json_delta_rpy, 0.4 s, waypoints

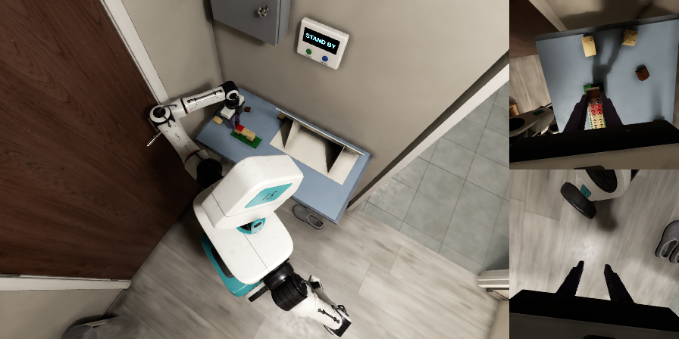R 190 -340 440, 0 0 -100, 87 50 0, 50. L 320 512 954, 0 0 -100, 92 39 0, 31. Base. Camera -14 -182 2128, 21 34 -92, 82 -57 -2

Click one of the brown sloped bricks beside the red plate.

{"right": {"position": {"x": 0.1, "y": -0.1, "z": -0.1}, "rotation": {"roll": 0.2, "pitch": -0.3, "yaw": 0.8}}, "left": {"position": {"x": 1.4, "y": -0.5, "z": -0.7}, "rotation": {"roll": -0.2, "pitch": 0.1, "yaw": 0.1}, "grip": 0.34}}
